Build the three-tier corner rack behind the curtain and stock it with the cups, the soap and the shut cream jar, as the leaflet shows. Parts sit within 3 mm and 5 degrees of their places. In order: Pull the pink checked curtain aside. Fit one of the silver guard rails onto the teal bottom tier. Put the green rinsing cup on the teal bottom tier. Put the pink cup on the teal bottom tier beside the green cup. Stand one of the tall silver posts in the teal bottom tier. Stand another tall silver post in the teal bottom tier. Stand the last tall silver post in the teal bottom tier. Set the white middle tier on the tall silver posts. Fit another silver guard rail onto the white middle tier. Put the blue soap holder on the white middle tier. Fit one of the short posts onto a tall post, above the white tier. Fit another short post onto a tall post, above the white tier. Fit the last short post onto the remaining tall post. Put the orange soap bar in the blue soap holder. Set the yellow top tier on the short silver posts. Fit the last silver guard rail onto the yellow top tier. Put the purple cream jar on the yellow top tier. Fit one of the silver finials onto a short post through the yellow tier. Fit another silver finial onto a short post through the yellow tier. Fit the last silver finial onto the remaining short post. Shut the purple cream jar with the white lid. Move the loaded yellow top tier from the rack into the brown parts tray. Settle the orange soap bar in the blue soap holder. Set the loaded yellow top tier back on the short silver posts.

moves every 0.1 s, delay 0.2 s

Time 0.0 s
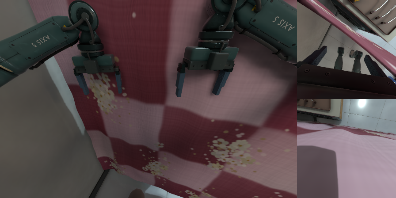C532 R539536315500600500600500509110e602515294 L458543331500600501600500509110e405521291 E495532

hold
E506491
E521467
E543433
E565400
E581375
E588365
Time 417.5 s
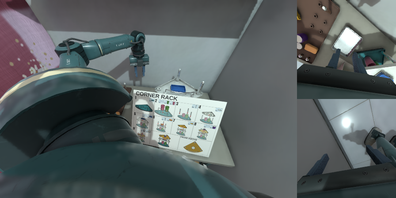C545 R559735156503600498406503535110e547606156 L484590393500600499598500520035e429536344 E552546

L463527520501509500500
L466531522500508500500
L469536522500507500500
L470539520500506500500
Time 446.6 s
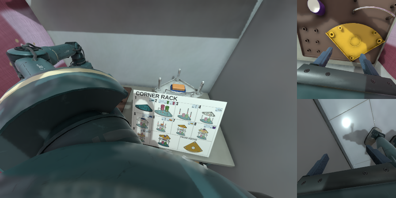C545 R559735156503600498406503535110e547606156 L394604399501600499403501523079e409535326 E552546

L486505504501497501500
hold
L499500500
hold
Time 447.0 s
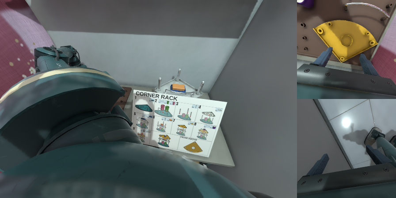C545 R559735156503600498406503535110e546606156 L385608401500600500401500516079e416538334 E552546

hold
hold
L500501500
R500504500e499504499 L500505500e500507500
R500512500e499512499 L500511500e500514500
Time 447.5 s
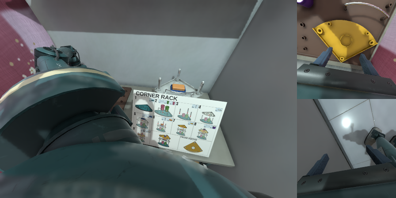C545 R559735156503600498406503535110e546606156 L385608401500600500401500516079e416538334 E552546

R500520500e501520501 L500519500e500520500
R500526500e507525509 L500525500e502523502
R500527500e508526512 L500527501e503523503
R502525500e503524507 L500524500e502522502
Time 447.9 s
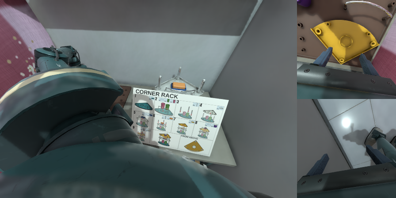C545 R559735156503600498406503535110e547606156 L385609401500600500401500516079e416538334 E552546

R500524500e500523503 L500523500e501523501
R499523500e499523501 L500523500e500524500
R500522500e499522500 L500522501e500523500
R500519500e497519494 L500519500e499521499
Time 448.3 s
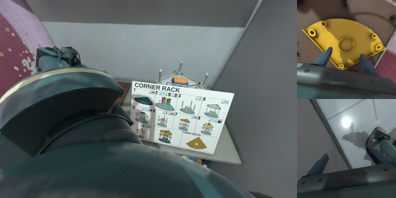C545 R559737156503600498406503535110e548607159 L385610401500600500401500516079e417538335 E552546

R500514500e493514485 L500513500e497518498
Re494507488
hold
hold
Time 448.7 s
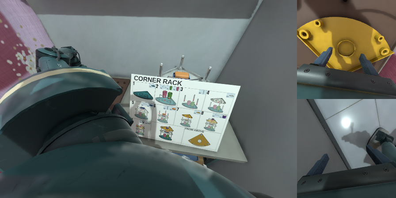C545 R559736156503600498406503534110e547606157 L385609401500600500401500516079e417538334 E552546

hold
hold
L500501500
L500503499
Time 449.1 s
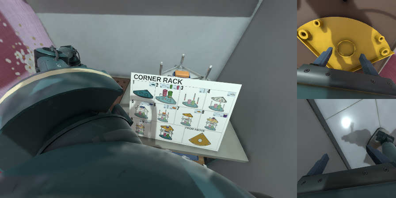C545 R559735156503600498406503535110e546606156 L385608401500600500401500516079e416538334 E552546

L501505499
L501506498
L501505498
L500504499
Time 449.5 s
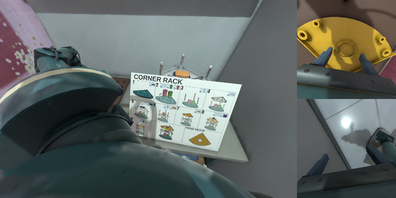C545 R559735156503600498406503535110e546606156 L385610401500600500401500516079e416538334 E552546

L499503499
L500503500
L500503500
L500502500
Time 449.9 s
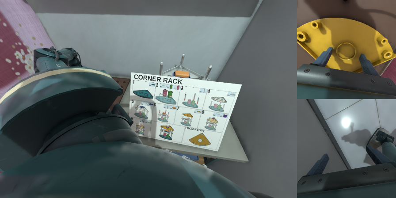C545 R559735156503600498406503535110e546606156 L385611400500600500401500516079e416539334 E552546

L500502499
L500503499
L500503500
L500503501
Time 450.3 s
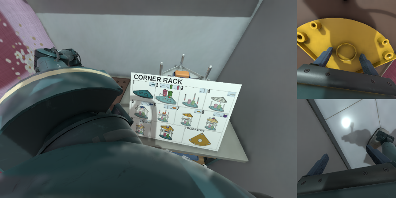C545 R559735156503600498406503535110e546606156 L385612400500600500401500516079e416539334 E552546

L500503501
L500503501
hold
L500500500
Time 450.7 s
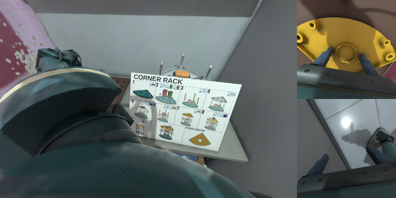C545 R559735156503600498406503535110e546606156 L385614400500600500401500516079e417539335 E552546

hold
hold
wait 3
L500500500500500500460
L500500500500500500460
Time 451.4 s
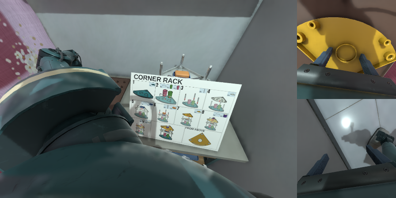C545 R559735156503600498406503535110e546606156 L385614400500600500401500516079e417539335 E552546

L500500500500500500460
L500500500500500500460
L500500500500500500490
L500500500500500500490
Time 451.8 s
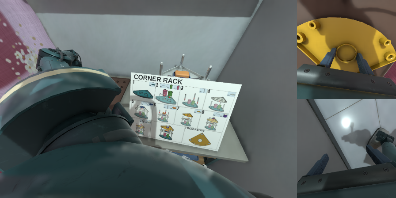C545 R559735156503600498406503535110e546606156 L385614400500600500401500516059e417539335 E552546

L500500500500500500490
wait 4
R500499500 L500499500
R500494500e500494500 L500495500e501494501
R500487500e501487501 L500487500e501486501
R501479501e498479498 L501478500e499480499
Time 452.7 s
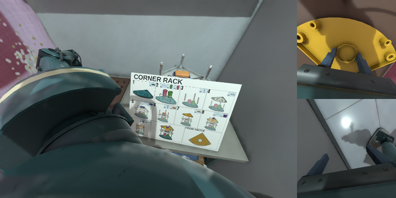C545 R559735156503600498406503535110e546606155 L385614400500600500401500516058e417539335 E552546

R500474500e494475491 L500472500e496477497
R499474500e494475491 L500473500e497477497
R499477500e497477495 L500477499e499478499
R500480501e500480500 L500480500e500480500
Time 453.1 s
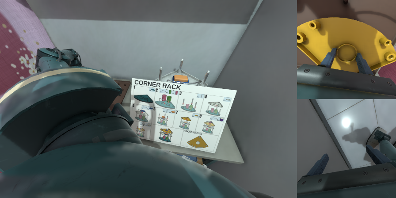C545 R559734156503600498406503534110e545606154 L385612400500600500401500516058e417540334 E552546

R500480499e500480501 L500480500e500480500
R500479500e500479501 L501479500e500479500
R499480500e502480503 L500480500e501479501
R500485500e508484512 L500484500e504481503
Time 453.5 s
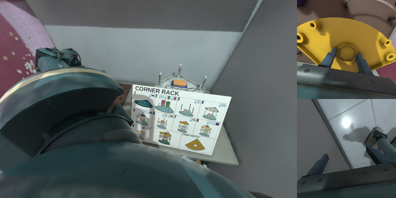C545 R559733156503600498406504534110e544606153 L385612400500600500401500516058e416540334 E552546

Re507492511 Le503489503
hold
hold
hold
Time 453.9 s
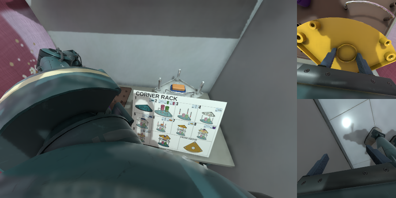C545 R559735156503600498406504535110e546606156 L385614400500600500401500516058e417539335 E552546

hold
L504494498
L508488497
L512479496500499500500
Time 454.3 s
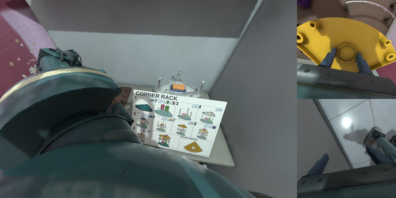C545 R559735156503600498406503535110e546606156 L386614400500600500401500516058e417539335 E552546

L517473496
L520470496
L522470495
L524472494
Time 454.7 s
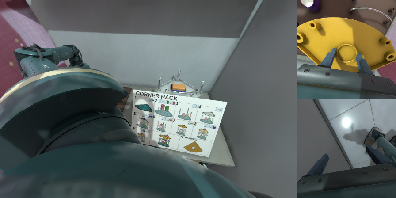C545 R559735156503600498406503535110e546606156 L391605399499600499401499515058e410535328 E552546

L527475493
L530479493e493497489
L532481493
L533482495
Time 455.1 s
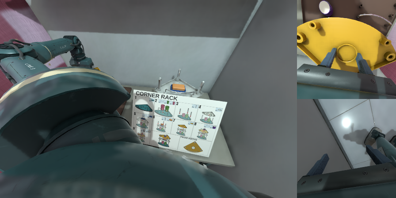C545 R559735156503600498406503535110e546606156 L402593396499600500401499515058e405531321 E552546

L534482495
L534482496
L532481495
L532481495
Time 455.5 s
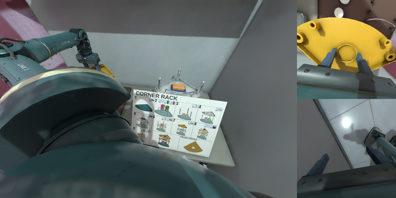C545 R559735156503600498406503535110e546606155 L416586394499600500401500515058e404530319 E552546

L532483495
L533483495
L533482494e505504507
Re501500501 L534483494
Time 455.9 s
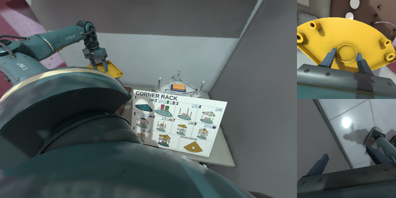C545 R559735156503600498406503535110e546606155 L430578391500600500401500515058e405529320 E552546

L534486495
L535489495
R499500500 L536492495
L536493495
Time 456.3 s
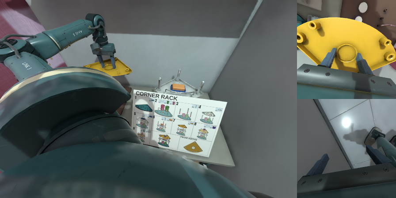C545 R559735156503600498406503535110e546606156 L444572389500600500401500515058e407529323 E552546

L537493495
L537493495
L535493495
L524495496
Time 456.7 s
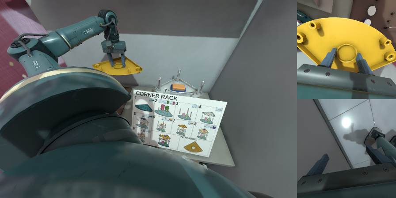C545 R559735156503600498406503535110e546606155 L460569387500600499401500515058e412530329 E552546

L510497498
hold
hold
L515497498
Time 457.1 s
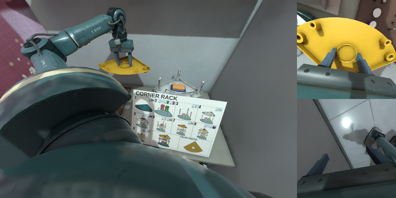C545 R559735156503600498406503535110e546606155 L468567385500600499401500515058e416531334 E552546

L530495495
L537496493
L536498494
L535499495
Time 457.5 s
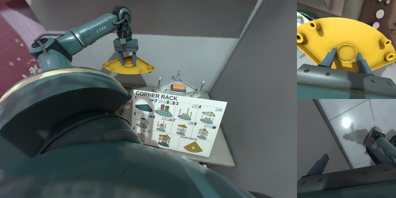C545 R559735156503600498406503535110e546606155 L476566384500600499401500515058e419532336 E552546

L537499497
L539499497
L539499496e528502515
L538499496
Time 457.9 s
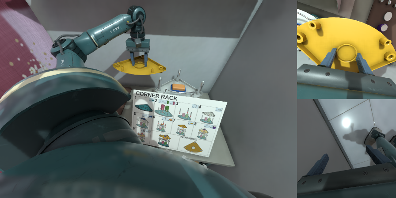C545 R559735156503600498406503535110e546606155 L491566382500600499401500515058e429534343 E552546

L537497496
L537498495
L537497494
L536499493
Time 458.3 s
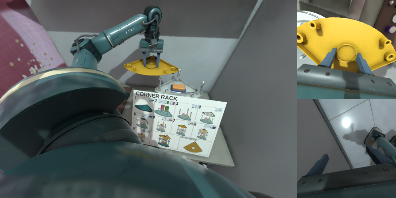C545 R559735156503600498406503534110e547606156 L507566380500600499401500515058e441536350 E552546

L535501492
L536502493e529498506
L537502494e530493505
L537502496e531494503
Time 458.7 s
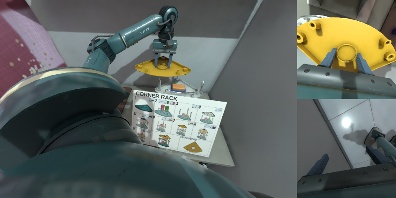C545 R559735156503600498406503535110e547606156 L523566377500600499401500515058e454537353 E552546

L536504498e532498502
L534507498e531500501
L532509498
L525510497
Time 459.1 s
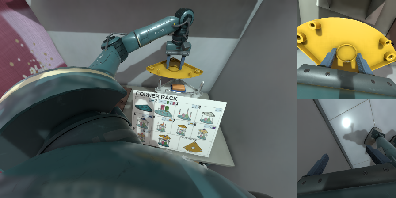C545 R559735156503600498406503535110e547606156 L538568376500600499401500515058e467535355 E552546

L518508497
L509504498
hold
hold
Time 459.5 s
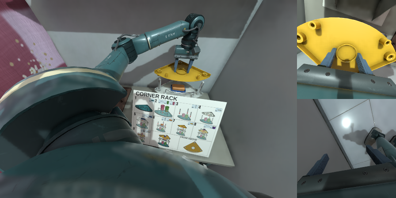C545 R559735156503600498406503535110e547606156 L548571375500600499401500515058e477536354 E552546

hold
L501502499
L502505498500501500500
L503507497
L503506496
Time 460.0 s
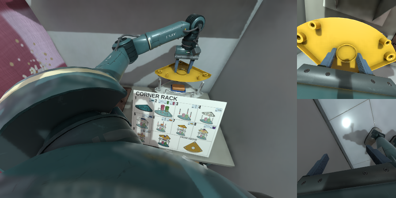C545 R559735156503600498406503535110e547606156 L548572375500600499401500515058e478536354 E552546

hold
hold
hold
L500500500
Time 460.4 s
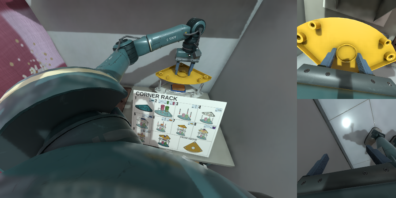C545 R559735156503600498406503535110e547606156 L549574373500600499401500516058e478538354 E552546

L499501500
hold
L500502500
L501502500
L501502500
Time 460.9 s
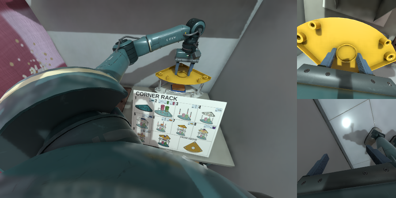C545 R559735156503600498406503535110e547606156 L549575373500600499401500516058e478538354 E552546

L501502499
L501502499
L500502499
hold
